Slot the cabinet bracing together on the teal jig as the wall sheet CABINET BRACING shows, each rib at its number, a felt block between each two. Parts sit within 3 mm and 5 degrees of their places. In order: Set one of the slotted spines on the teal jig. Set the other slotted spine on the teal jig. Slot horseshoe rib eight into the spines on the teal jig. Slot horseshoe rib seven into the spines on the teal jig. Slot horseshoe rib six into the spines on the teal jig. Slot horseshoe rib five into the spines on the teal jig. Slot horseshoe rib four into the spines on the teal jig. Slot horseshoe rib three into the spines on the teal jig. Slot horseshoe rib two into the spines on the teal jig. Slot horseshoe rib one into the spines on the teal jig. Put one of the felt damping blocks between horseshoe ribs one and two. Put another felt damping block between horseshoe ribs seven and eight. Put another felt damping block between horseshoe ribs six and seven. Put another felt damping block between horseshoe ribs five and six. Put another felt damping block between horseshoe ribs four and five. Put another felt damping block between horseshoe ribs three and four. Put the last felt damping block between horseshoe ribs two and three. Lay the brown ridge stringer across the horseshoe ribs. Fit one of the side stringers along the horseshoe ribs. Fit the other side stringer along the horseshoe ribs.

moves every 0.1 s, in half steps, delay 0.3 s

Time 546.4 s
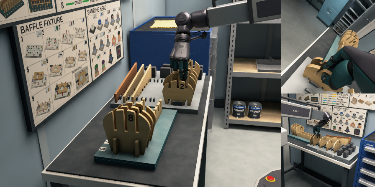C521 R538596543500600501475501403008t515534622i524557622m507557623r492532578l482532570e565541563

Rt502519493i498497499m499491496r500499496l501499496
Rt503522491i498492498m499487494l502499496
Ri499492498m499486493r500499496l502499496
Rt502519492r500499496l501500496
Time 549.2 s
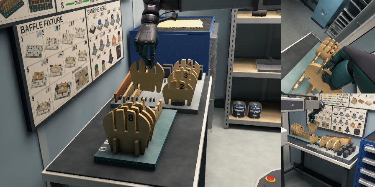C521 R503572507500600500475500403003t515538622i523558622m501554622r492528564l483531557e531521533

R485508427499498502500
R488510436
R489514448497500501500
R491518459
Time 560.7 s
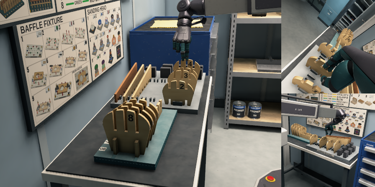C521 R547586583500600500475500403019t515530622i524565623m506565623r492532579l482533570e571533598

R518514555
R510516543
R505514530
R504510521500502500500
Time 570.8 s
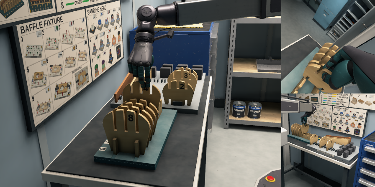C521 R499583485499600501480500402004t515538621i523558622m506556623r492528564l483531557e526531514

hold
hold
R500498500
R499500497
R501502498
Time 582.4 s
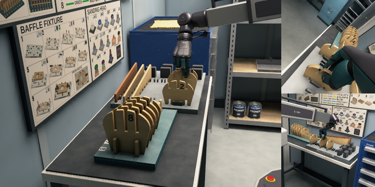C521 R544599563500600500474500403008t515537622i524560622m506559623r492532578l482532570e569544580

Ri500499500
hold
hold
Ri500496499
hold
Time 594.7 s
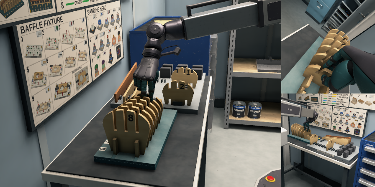C521 R502598495496600500467499406015t515533621i524563623m506563622r492529569l483531561e534543523

R534468538499498497500l500501506
R553480550499496497500t500498500i499501500m500501500r499501503
R567492558501494498500t500499500
R572500561502494496500t500498500i500502500m500502500l500501502
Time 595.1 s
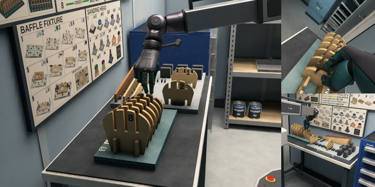C521 R504590498496600500467499406016t515532622i524563623m506563623r492530576l482531567e538536527

R574502562500494496500i500501500l500501501
R570502560500494496500i500501500
R567504558
R554508557502496496500
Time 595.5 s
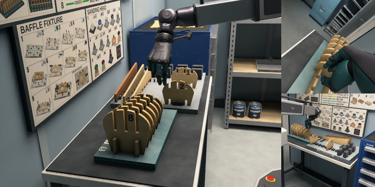C521 R519588510498600500471499404019t515531622i524565623m506564623r491531578l482532570e551535538

R538512555
R522516551
R512516544
R506512533
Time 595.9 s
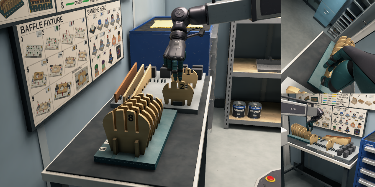C521 R532589523499600500474500403020t515530622i523565623m506565623r491531578l482532570e561536548

R505510524
R503506514
hold
R499500502
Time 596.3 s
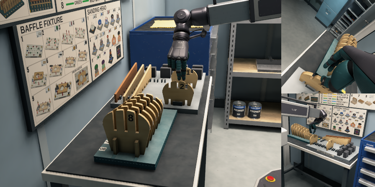C521 R535592532500600500474500403020t515530622i523565623m506565623r491531578l482532570e563539554

hold
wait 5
R497506501498500499500
R497512501
R498518504
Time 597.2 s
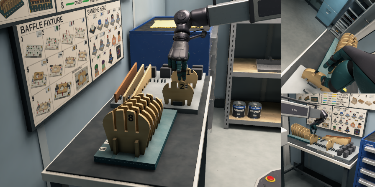C521 R536593533500600501474501403020t515530622i523565623m506565623r491531578l482532570e563539555

R499524502500498500500
R499524502
R499520502
R499514502
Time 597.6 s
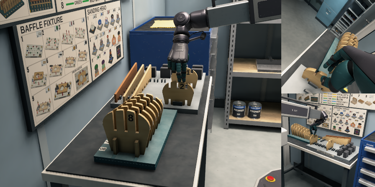C521 R535596533500600500474500403020t515530622i523565623m506565623r491531578l482532570e562542555

R498508504
R498504504
R499502502
hold
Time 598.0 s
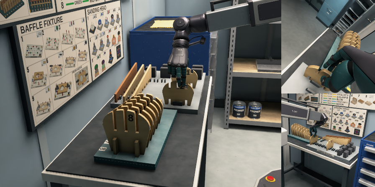C521 R535600533500600500475500403020t515530622i523565623m506565623r491531578l482532570e562545555

hold
R500500500
R503500499
hold
hold
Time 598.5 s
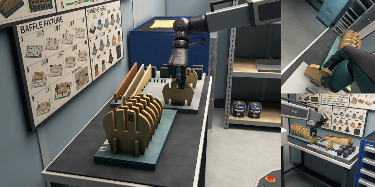C521 R535600533500600500475500403020t515530622i523565623m506565623r491531578l482532570e562545555

hold
Rt500504500i500496500m500496500
Rt500505500i500494499m500495500
Rt500505500m500494500
Rt500504500i500497499m500494500
Rt500504500i500499500m500494500
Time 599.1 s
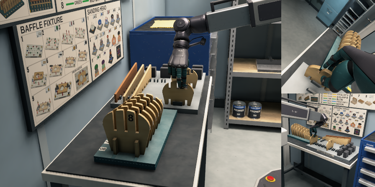C521 R536600533500600500475500403016t515532622i524563623m506563623r491531578l482532570e562545555

Rt500504500m500494500
Rt500499499m500500499
Ri500498500
Rt500500499i500496499
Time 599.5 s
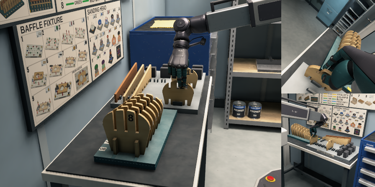C521 R536600533500600500475500403007t515536622i524559622m506557624r491531578l482532570e562545555

Ri500496499
Ri500496499
Rt501508498i499498500m500497499r500500498l501500500
Rt502516494i499495498m500493497r501499496l501499497
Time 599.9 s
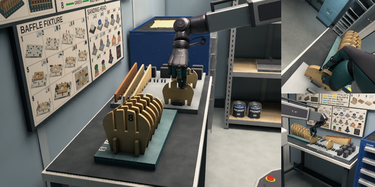C521 R536600533500600500475500403008t515534622i524557622m506558623r491531578l482532570e562545555

Rt503521491i498491497m499490495l502499496
Rr500499496l502499496
R499496502i498490497r500499496l502500496
R499488502r500499496l501499496
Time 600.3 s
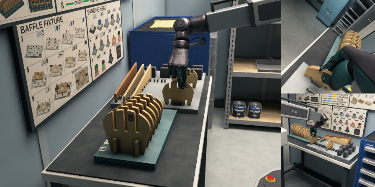C521 R536600533500600500475500403005t515537621i524556622m506557622r492531576l482532568e562545555

R501480503r500499496l501499496
R501472503r500499496l500499496
R499462502r500499496
R497452501r500499496l500500498
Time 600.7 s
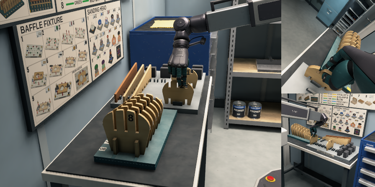C521 R536599533500600500475500403004t515537621i524555621m505556622r492530572l484530563e563543555

R493448497r500499496
R487452490
R471462477500502500500r500500497l500501499
R454478461
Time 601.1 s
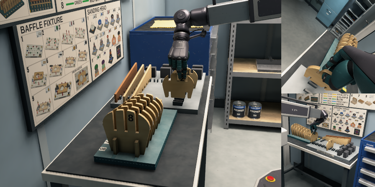C521 R536589533500600500475500403004t515537621i524555621m505556622r492528568l483530559e562535555

R445490451499504502500
R440496451r500501498
R442498452499504502500
R443498450
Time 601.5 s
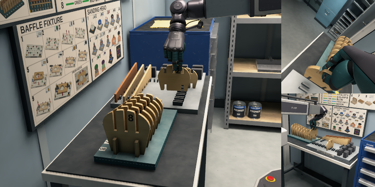C521 R528582526500600500474500403004t515537621i524555621m505556622r492528565l483531557e555530548

R449500452499504502500
R454500459
R462502467501502503500
R470506474
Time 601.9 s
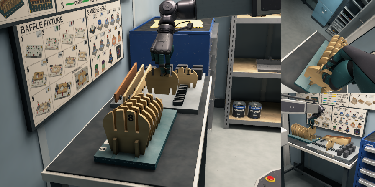C521 R515582515500600500471500404004t515537621i524555621m505556622r492529565l483531557e544530539

R476510479
R482512486
R489510491
R492508494
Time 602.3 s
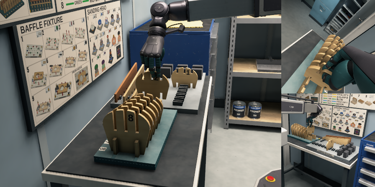C521 R508583508499600501470501405004t515537621i524555621m505556622r492529565l483531557e537531533

R494506498
R498502499
hold
hold
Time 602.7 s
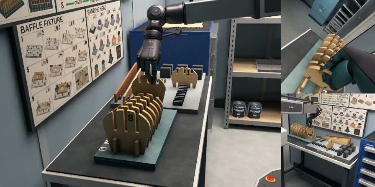C521 R505585505499600501470500405004t515537621i524555621m505556622r492529565l483531557e535533531

hold
R499502502
R499506502
R499508502
R499508502
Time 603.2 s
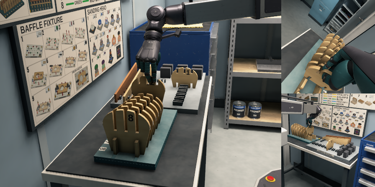C521 R505586505499600501470500405004t515537621i524555621m505556622r492529565l483531557e535533531

R499508502t502519492r500500498
R499510502
R501512503
R502514501
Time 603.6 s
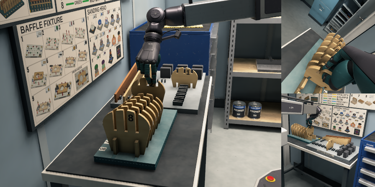C521 R505588505499600501470500405004t515537621i524555621m505556622r492529565l483531557e535535531

R500514500
R500512500
R499510502
R501506503
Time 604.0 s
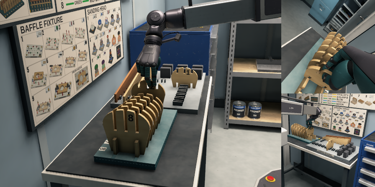C521 R505590505499600501470500405004t514537621i524555621m505556622r492529564l483531557e535537531

R501502503
R499500502
hold
hold
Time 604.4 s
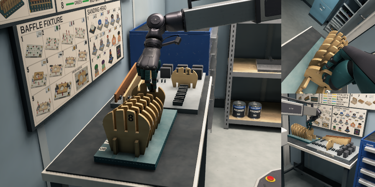C521 R505593505499600501470500405004t514537621i524555621m505556622r492529564l483531557e535539531

R501502503
R501506503
R499508502
R500506500
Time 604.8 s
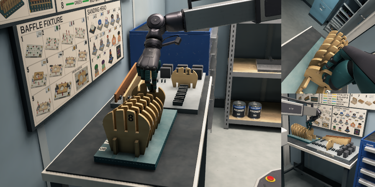C521 R505593505499600501470500405004t514537621i524555621m505556622r492529564l483531557e535539531

R500506500
R498506499
R499504502
R501502503
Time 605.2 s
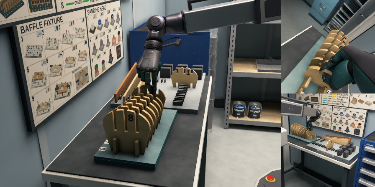C521 R505595505499600501470500405004t514537621i524555621m505556622r492529564l483531557e535541531

R499502502
hold
hold
hold
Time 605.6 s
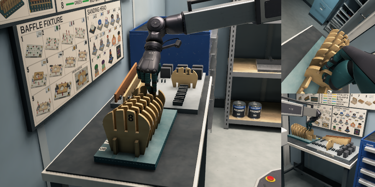C521 R505595505499600501470500405004t514537621i524555621m505556622r492529564l483531557e535541531

R501504503
R501508503
R499510502
R497512501
R499512502
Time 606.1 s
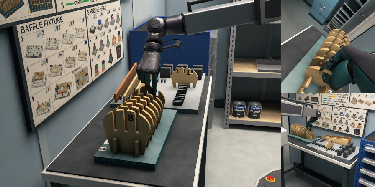C521 R505596505499600501470500405004t514537621i524555621m505556622r492529564l483531557e535542531

R499510502
R498508504
R500506504
hold
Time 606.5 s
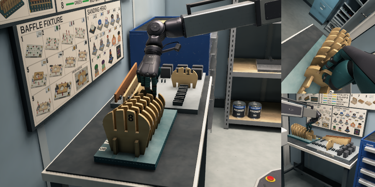C521 R505599505499600501470500405004t514537621i524555621m505556622r492529564l483531557e535545531

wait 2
R499500502t501510496i499495498m500495498r500500499
Rt500501500i500501500m500501500r500500499
Rt500499500r499500500
Ri500501500m500501500r499500500
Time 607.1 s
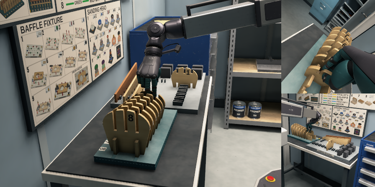C521 R505600505499600501470500405004t514537621i524555621m505556622r492529564l483531557e535545531

Rt500500499m500501500r500500499
Rt500499500i500501501r500500499
Rt500496500i500504501m500504500
Ri500504501m500503500
Rt501498500i500504501r500500503l500500503
Rt501500500i500503500m501501500l500500505
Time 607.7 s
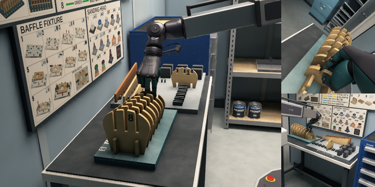C521 R505600505499600501470500405010t514533622i524558622m505559622r492529564l483531557e535545531

Rm501501500r499501509
hold
Rr499502504l500500502
Rr500501502l500501506
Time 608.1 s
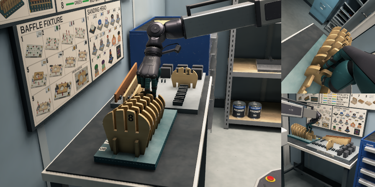C521 R505600505499600501470500405016t515532622i524563623m506562622r492529569l482531561e535545531

Rl500501505
R499494502l500501502
R499482502l500500501
R498470504m500501500r500500501l500500502
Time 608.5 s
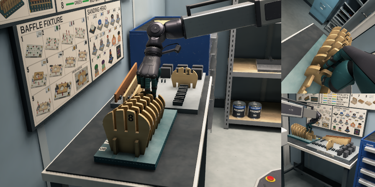C521 R505600505499600501470500405016t515532622i524563623m506562622r491530575l482531566e535545531

R502458505r500501502l500501502
R512458518r500501502l500501502
R523468538l500501502
R534480558i500501500r500500501
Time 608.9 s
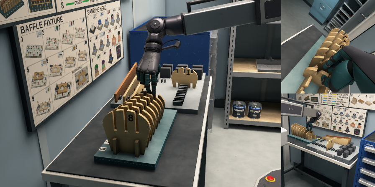C521 R505594505498600501470500405016t515532622i524563623m506563622r492531576l482532567e535540532

R541492572498498499500l500500502
R545498580t500499500m500501500
R545500580501498498500
R545502580l500500501
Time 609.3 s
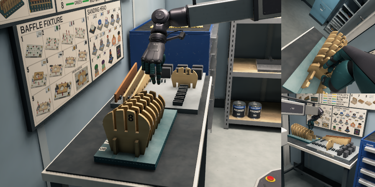C521 R512589517498600500470500404017t515532622i524564623m506563622r492531578l482532569e542536542

R544504577501498498500
R545504578i500501500
R550502577501498498500
R552500576m500501500
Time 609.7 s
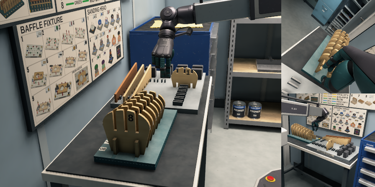C521 R522589534498600500472500404018t515531622i524564623m506564622r492531578l482532570e551536557

R549502579501498498500
R548502581t500499501
R546502580501498498500
R541502578501498498500i500501500m500501500
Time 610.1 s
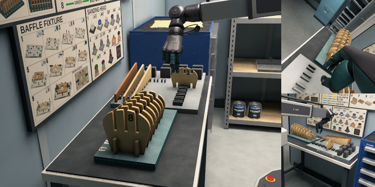C521 R534590552499600500473500404019t515531622i524565623m506565622r492531578l482532570e561536571

R539504577
R534508569501498498500
R526512561
R518516551
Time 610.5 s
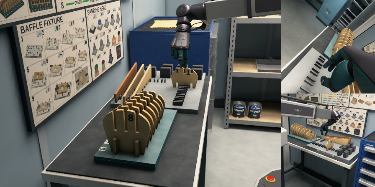C521 R543590569499600500474500404021t514530622i524565623m506566623r492531578l482532570e569537586

R513518542
R508514532
R506508522
R503504512
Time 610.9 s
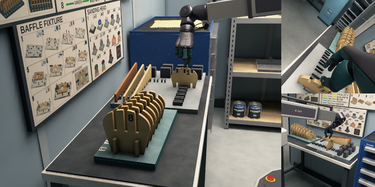C521 R548593581499600500474500403021t514530622i524566623m506566623r492531578l482532570e573539596

R500502504
hold
hold
R498506499
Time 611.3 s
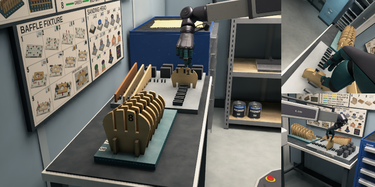C521 R549595584500600500474500403021t514530622i524566623m506566623r492531578l482532570e573540598

R496512498501500498500
R496518498
R498522499
R500522500
R500520500
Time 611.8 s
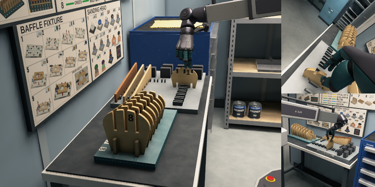C521 R549597584500600501474501403021t514530622i524566623m506566623r492531578l482532570e573542598

R500514500
R500508500
hold
hold
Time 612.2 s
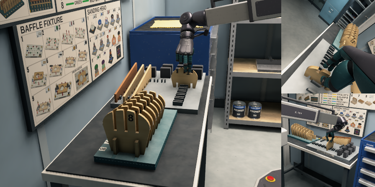C521 R549601583500600500474501403021t514530622i524566623m506566623r492531578l482532570e573546598

hold
Rt501505499i500495499m500497500
Rt501507499i500494499m500496500
Rm500496500
Rt500504500m500496500
Ri500499500m500496500
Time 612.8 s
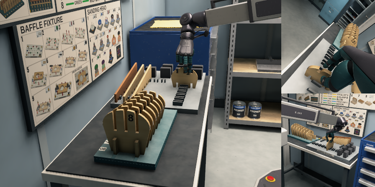C521 R549602583500600501474501403016t515532622i524563623m506564623r492531578l482532570e573546598

Rt500503500m500496500
Rt500499500i500499500m500496500
Ri500496499m500501500
Ri500495499
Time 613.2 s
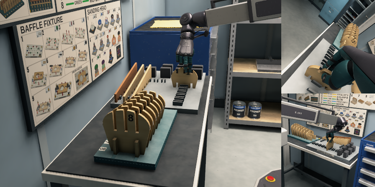C521 R549602583500600501474501403008t515537622i524560622m506559623r492531578l482532570e573546598

Ri500495499
Rt501509497i499498499m500495498r500500499
Rt502517494i498495499m500491497r500499496l501499497
Rt503523490i498492497m499489495l502499496
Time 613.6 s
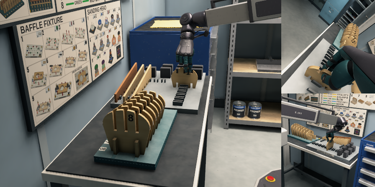C521 R549602583500600501474501403008t515535622i524557622m506560623r492531578l482532570e573546598

Rt503520491i498491497m499490496r500499496
Rt502520491i498490497r500499496l502499496
R497496501r500499496l501499496
R497490501r500499496l501499496
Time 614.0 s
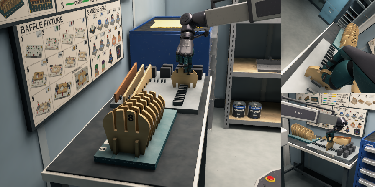C521 R549602583500600501474501403004t515538621i524557622m506557622r492530575l483531567e573546598

R497480501r500499496l501500497
R497472501m499490495r500499496l501500497
R497462501r500499496
R498452499r500499496l500500498
